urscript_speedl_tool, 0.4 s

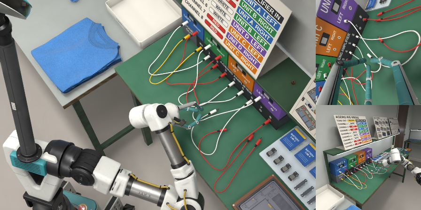R 9 1760 874, 68 65 35, -57 76 -30, 14, tips 0 -13 200, 11 7 199, -11 7 199. Base. Camera 1829, -8 89 46, 100 9 0

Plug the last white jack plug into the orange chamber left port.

speedl(in_tool([-0.002, -0.018, 0.102, 0.00, 0.00, 0.00]), a=5)
rq_move(235)
set_thumb([0.000, 0.000, 0.000])
set_index([0.000, 0.000, 0.000])
set_middle([0.000, 0.000, 0.000])
set_base([0.000, 0.000, 0.000])
